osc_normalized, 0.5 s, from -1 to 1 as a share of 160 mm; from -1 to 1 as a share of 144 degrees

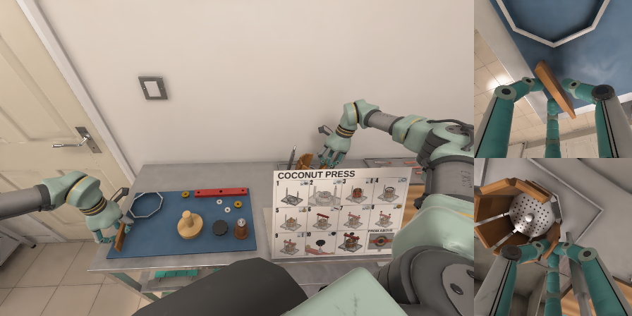R 449 -618 116, 4 7 -100, -43 -90 -8, 3, tips 0 -13 146, 5 5 145, -7 5 144. L 530 222 39, 0 0 -100, -25 -97 0, 30, tips 0 23 147, 20 -12 147, -19 -12 146. Base. Head -24 41. Camera 103 -36 634, 68 -31 -66, -41 -91 0

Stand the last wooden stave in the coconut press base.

[0.000, 0.000, 0.000, 0.000, 0.000, 0.000, 0.84, 0.000, -0.097, 0.029, 0.076, 0.068, 0.037, -0.073, 0.048, 0.029, -0.002, 0.004, -0.003, 0.000, 0.000, 0.000, 0.82, 0.000, -0.053, -0.001, -0.034, 0.026, 0.004, 0.032, 0.027, 0.003, 0.000, 0.000, 0.000, 0.000, 0.000]
